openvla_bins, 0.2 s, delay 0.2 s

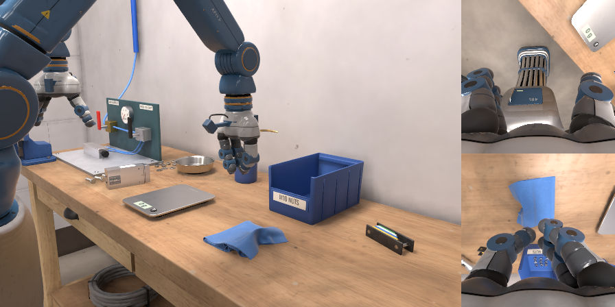R 20 21 823, 3 97 23, -60 -16 78, 2, tips 0 -15 116, 15 9 119, -15 10 119. L -422 -85 944, 0 97 23, 100 1 -4, 115, tips 0 72 116, 15 -71 117, -15 -71 117. Camera 385, 0 -97 -23

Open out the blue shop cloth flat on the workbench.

121 159 115 144 129 112 133 128 117 128 128 136 127 128 134 127 128 128 128 128 128 128 255 128 128 128 128 128 128 128 128 128
